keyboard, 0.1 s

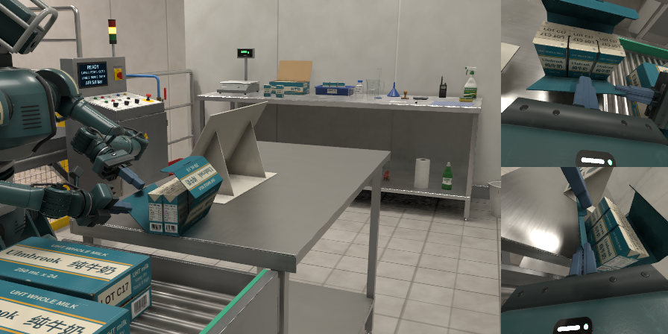R -318 411 1301, 56 31 77, 67 -71 -21, 1. L -301 373 1395, 78 50 -37, -43 0 -90, 0. Base. Camera 471, 0 23 97, 100 0 0

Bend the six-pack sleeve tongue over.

R> x1 L> f1
